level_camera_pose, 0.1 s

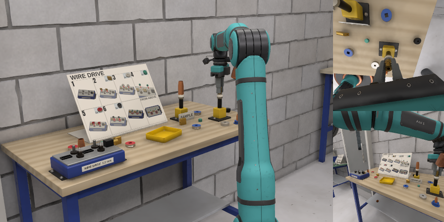R 242 377 1776, 0 100 0, 52 0 85, 16. Camera 517, -1 26 97, 100 3 0
R560594694500600500552500585016

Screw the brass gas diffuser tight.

R561594694500600499591501542000
